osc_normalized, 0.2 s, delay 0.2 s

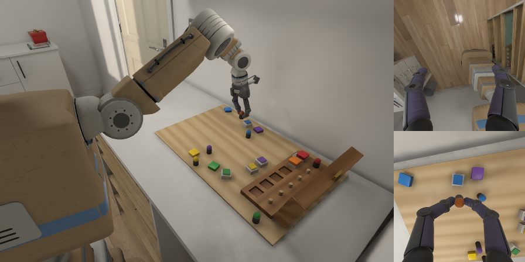R 225 -757 87, 2 -19 -98, -100 -4 -1, 14, tips 0 -15 145, 0 15 146. L 453 279 250, 0 0 -100, 0 -100 0, 126, tips 0 75 146, 0 -74 147. Base. Camera -452 -269 577, 75 -32 -58, -40 -92 -1

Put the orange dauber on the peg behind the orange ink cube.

[-0.275, -0.041, 0.008, -0.003, -0.001, -0.143, 1.00, 0.000, 0.000, 0.000, 0.000, 0.000, 0.000, 0.000, 0.000, 0.000, 0.000, 0.000, 0.000, -1.00, 0.000, 0.000, 0.000, 0.000, 0.000, 0.000, 0.000, 0.000, 0.000]
